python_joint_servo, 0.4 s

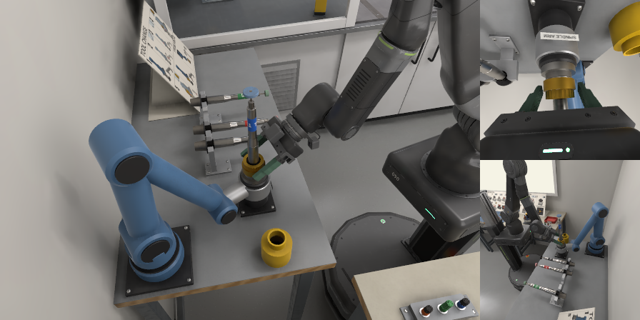R joints 22 42 119 -30 -38 11, 546 -187 159, 82 0 -58, 0 100 0, 70. Torso joints 500. Camera 728 299 758, -20 -64 -75, -93 36 -6
arm.servo_j([0.392, 0.729, 2.080, -0.532, -0.660, 0.200])
arm.gripper.move(0.070)
torso.move(0.500)

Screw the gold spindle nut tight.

arm.servo_j([0.677, 0.799, 1.961, -1.453, -0.868, 0.460])
